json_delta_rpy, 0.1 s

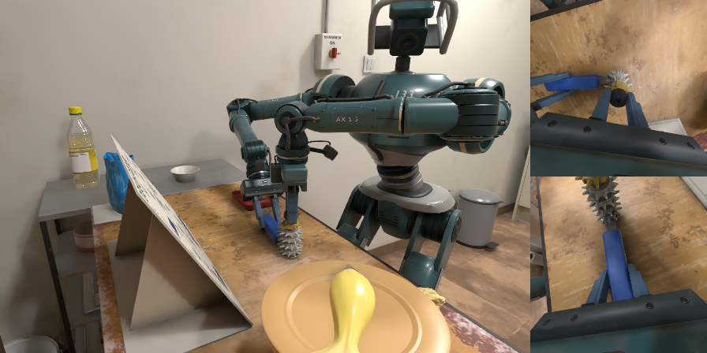R 439 -101 17, 25 59 -77, 92 -39 0, 34. L 491 21 101, 0 0 -100, 64 77 0, 27. Base. Camera 986 483 414, -64 -70 -32, -74 67 0

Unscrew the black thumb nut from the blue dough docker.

{"right": {"grip": 0.00}, "left": {"position": {"x": 0.8, "y": 0.2, "z": 0.1}, "rotation": {"roll": 0.0, "pitch": 0.0, "yaw": 10.9}, "grip": 0.00}}
